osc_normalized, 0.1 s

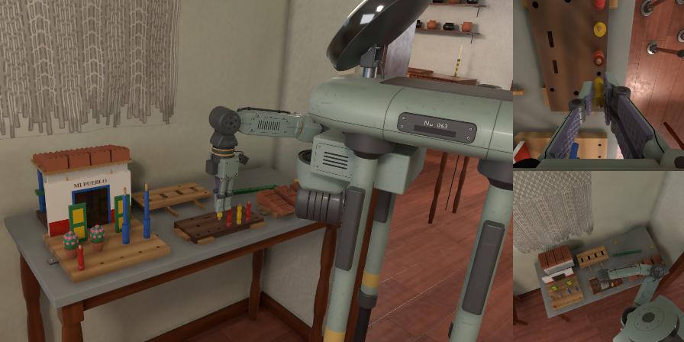R 536 -34 78, 0 0 -100, -94 34 0, 13. Base. Camera -108 941 590, 45 -83 -33, -86 -50 7

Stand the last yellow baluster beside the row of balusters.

[-0.001, 0.001, -0.007, 0.000, 0.000, 0.000, 0.99, 0.000, 0.000, 0.000]
